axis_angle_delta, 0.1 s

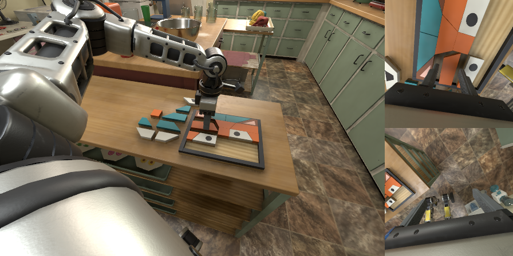R 479 -237 314, 0 0 -100, 0 -100 0, 110. L 447 258 58, 0 0 -100, -89 -46 0, 47. Base. Head 39 46. Camera 103 50 433, 54 44 -72, 63 -78 0

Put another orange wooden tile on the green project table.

right position: 0.0 0.0 0.0
left position: -0.1 0.0 -0.8; rotation: -0.29 -0.47 0.84 0.1
head: -0.2 0.0
